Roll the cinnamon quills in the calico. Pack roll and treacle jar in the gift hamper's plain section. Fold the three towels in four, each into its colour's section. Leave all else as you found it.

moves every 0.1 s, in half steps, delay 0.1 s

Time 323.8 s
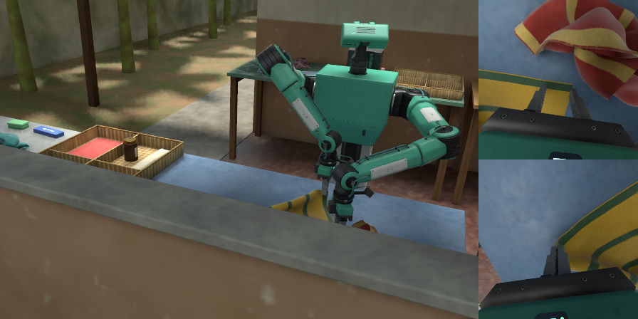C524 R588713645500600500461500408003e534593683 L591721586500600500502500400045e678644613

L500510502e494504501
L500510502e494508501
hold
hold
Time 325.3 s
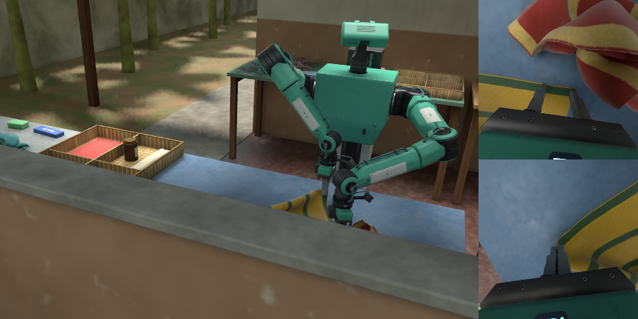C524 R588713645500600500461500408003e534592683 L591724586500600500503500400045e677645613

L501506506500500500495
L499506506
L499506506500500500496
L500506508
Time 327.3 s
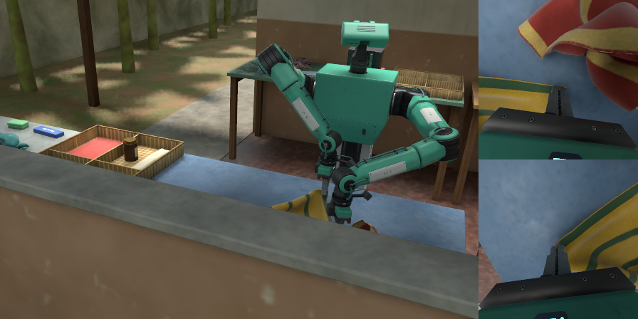C524 R588713645500600500461500408003e534592683 L591724589499600500503500400002e678644613

hold
hold
hold
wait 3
R497490503500486500500 L499486504
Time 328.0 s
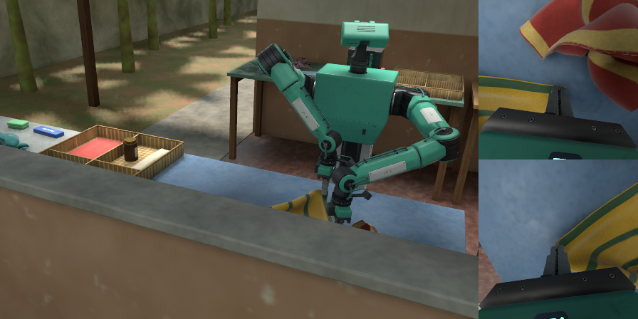C524 R588713645500600500461500408003e534592683 L591724590499600500503500400002e678644613

R495484505500472500500 L499468506500498498500
R493480508500468500500 L497456505500496498500
R493480508500468502500 L497452505502496500500
R493478506500468502500 L497452503502496500500
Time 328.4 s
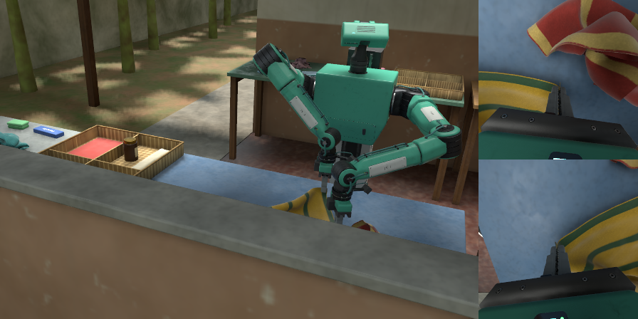C524 R587710646500600500482500402003e530592685 L591716590500600500505500400002e679641613

R493480506500468500500 L498454502500496500500
R493480506500468500500 L498454502500496498500
R493476506500468500500 L498450502500494498500
R486462511500474500500e477488525 L502446510500490500500e500470502
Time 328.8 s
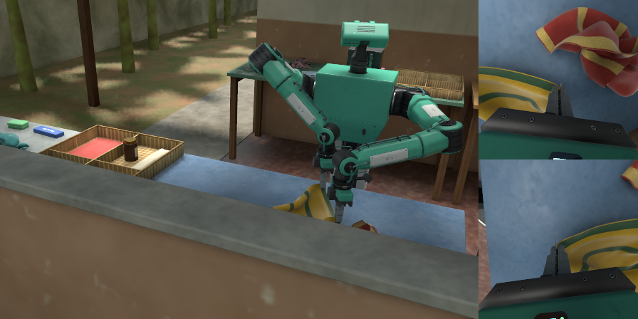C524 R585705647500600500507500400003e525592688 L590706590501600500509500400002e679636613

R479446515500480500500 L508438517500484500500e509464502
R474434514500482500500 L511432522500482500500e511466502
R474434512500482500500 L511434522500484500500e513470503
R475436509500482500500 L511436520500482500500e511470504
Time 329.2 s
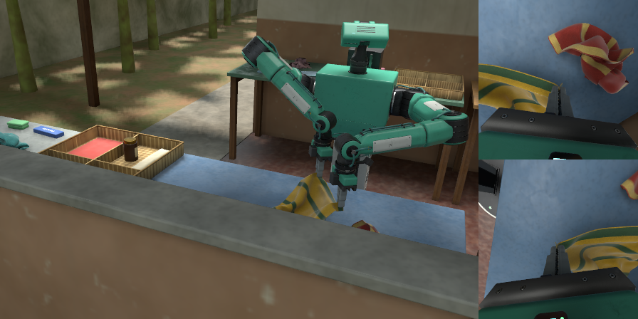C524 R580692649500600500522500402003e518586697 L592692594500600500521500402002e683628613

R477438509500484500500 L510438518502482500500e509470504
R475436509500484500500 L510434518502484500500
R475436509500482502500 L512436520500484500500
R476436511500482502500 L511436520500482500500
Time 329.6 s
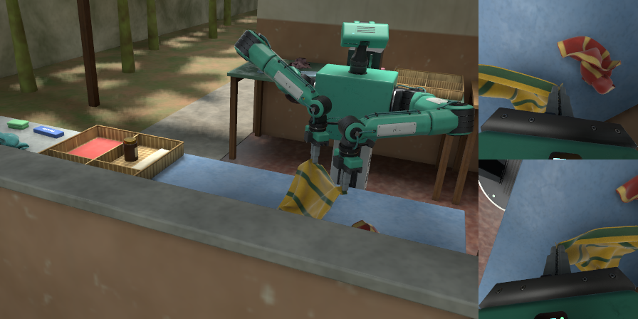C524 R575678651500600499534500406003e512583707 L594679598500600500533500406002e686621615

R476436511502482500500 L509436521500482500500
R482438512502482498500e479492535 L512438528502482498500
R488440513502480498500 L520440537503478495500e512464510
R495442513503478497500 L527440539503478495500e517464511
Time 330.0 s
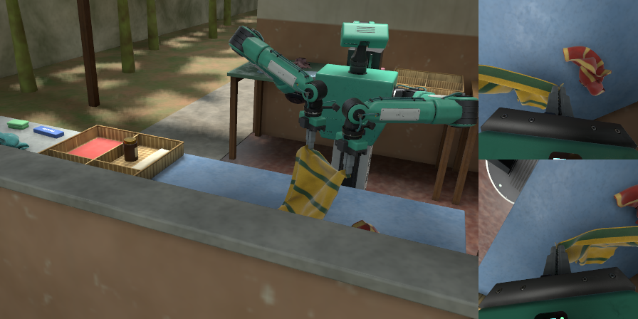C524 R571665653501600500547500412003e507580715 L597665604502600501547500412002e688613616

R495440513503478497500 L527440539503478497500e517468511
R495442515503480497500 L525442540503480497500
R495442515503480497500 L525444540503480495500
R493442514503478497500 L523444540503478495500
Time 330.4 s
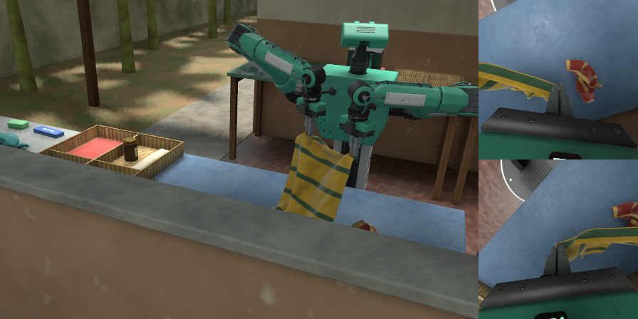C524 R569652656503600503561500421003e504580720 L603653612504600504560501420002e693606619

R490444512503478497500 L523444538503478495500
R491446514503480495500e493498516 L523442540503478497500
R493444514503480495500 L524442544503480497500e514466517
R495442515503478497500 L528442543503480495500e514464517
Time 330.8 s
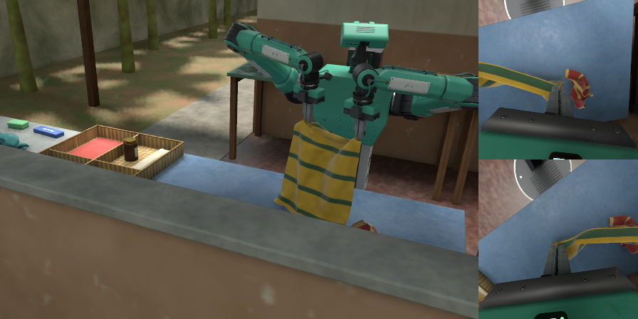C524 R567640659506600506573500431003e502579725 L608641621505600507573501431002e697599622

R498446517503478497500 L528446543505480495500
R508466529505484497500 L529466551507484494500
R518486543509490494500 L531486559509488494500
R521494551511490494500 L530494565511490494500
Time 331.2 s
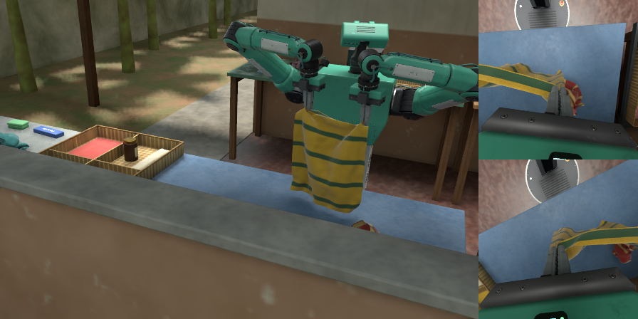C524 R569632665508599511581500441003e501579727 L614633631509599512581500441002e701595625

R522496555513490493500 L531494569513490493500e520492508
R522496555513492493500 L532494571513490493500
R522496555511492494500e497500507 L532494571511492494500
R522496553511490494500e497500507 L532494571511492494500
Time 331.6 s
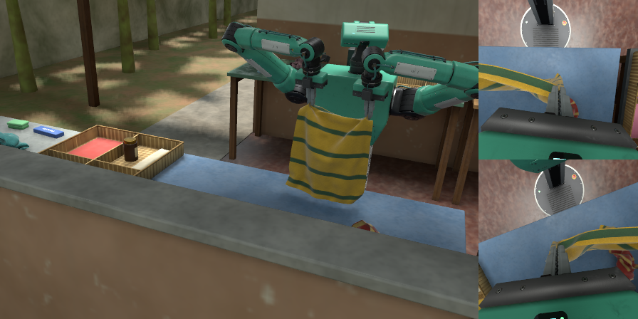C524 R573631676512597520585501447003e500579729 L621632646512597521585501447002e706593627

R521496551511490494500e497502505 L531494569511490494500
R521496551511490494500 L531494569511490494500
R522496553511490494500 L531494569513490495500
R522496553511492494500 L531494569513490495500
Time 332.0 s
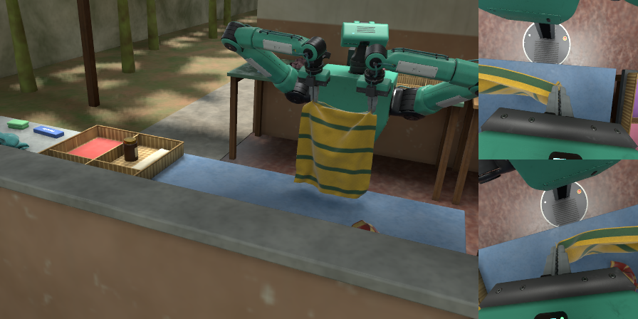C524 R578631687514595529589501454003e499580731 L628631661515594530588501453002e710592629

R522496553511492494500 L531494569511492494500e517490511
R522496553511490494500 L529494569511492494500e517488513
R521494549511490494500 L526494564511492494500
R513496530 L516496537507494496500
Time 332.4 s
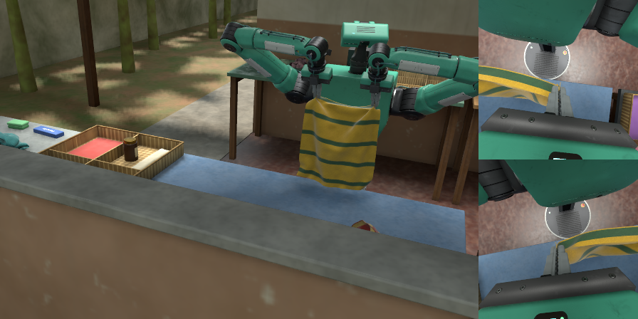C524 R582630698517591537592500460003e498580731 L634630675517591538591500459003e714590631

L504498511
R500500502502500500500 L500500502
hold
hold
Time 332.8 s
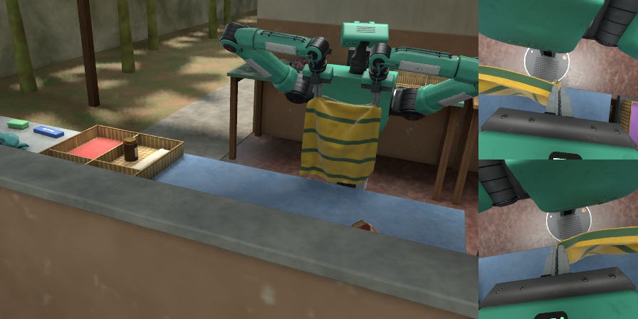C524 R583630699517591539592500460003e498581731 L635630677517590540592500460003e715590631

hold
hold
hold
hold
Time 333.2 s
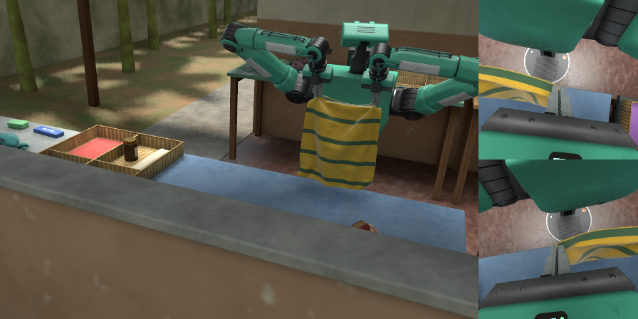C524 R583630699517591539592500460003e498581731 L635630677517590539592500460003e715590631

hold
hold
hold
hold
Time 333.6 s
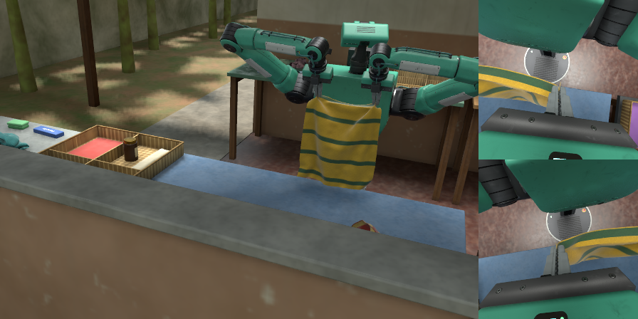C524 R583630699517591539592500460003e498581731 L635630677517590539592500460003e715590631

hold
hold
hold
hold
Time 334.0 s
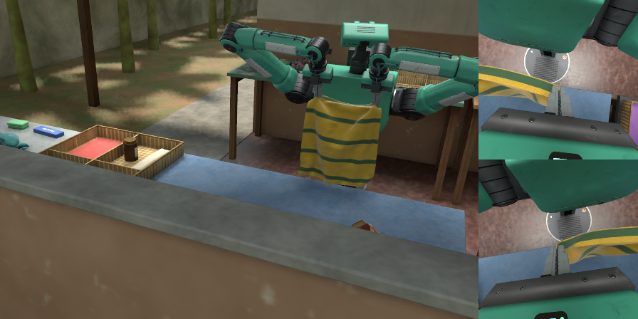C524 R583630699517591539592500460003e498581731 L635630677517590539592500460003e715590631

hold
hold
hold
hold
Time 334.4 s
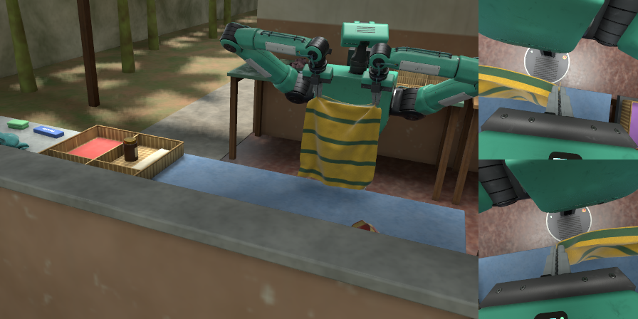C524 R583630699517591539592500460003e498581731 L635630677517590539592500460003e715590631

hold
hold
hold
hold
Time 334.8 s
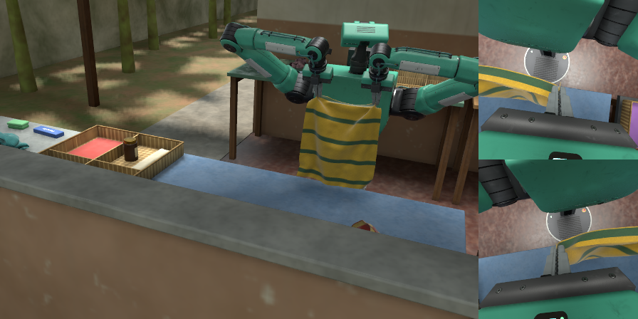C524 R583630699517591539592500460003e498581731 L635630677517590539592500460003e715590631

hold
hold
hold
hold
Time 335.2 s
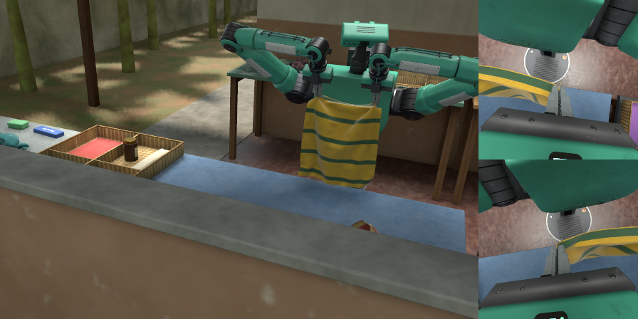C524 R583630699517591539592500460003e498581731 L635630677517590539592500460003e715590631

hold
hold
hold
hold
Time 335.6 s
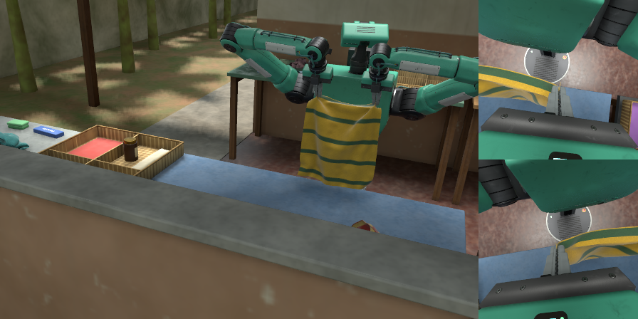C524 R583630699517591539592500460003e498581731 L635630677517590539592500460003e715590631

hold
hold
hold
hold
